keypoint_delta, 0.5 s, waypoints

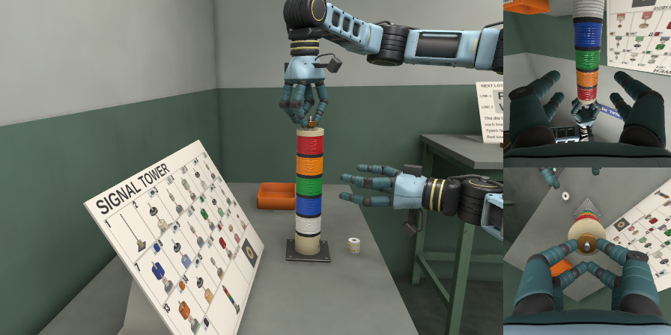R 112 97 776, 0 100 0, -76 0 -64, 21, tips 18 -19 130, 19 19 130, -19 5 126, -19 -5 126. L 210 218 700, -81 0 58, -58 0 -81, 74, tips 19 45 131, 19 -45 131, -19 -45 131, -19 45 131. Base. Camera 407, 0 25 97, 100 2 0

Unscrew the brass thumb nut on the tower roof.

R496499477457500496543500504t500518492i500471485m500485491r500515492 L500500500503499503498499496t500500500i500500500m500500500r500500500 B500500500
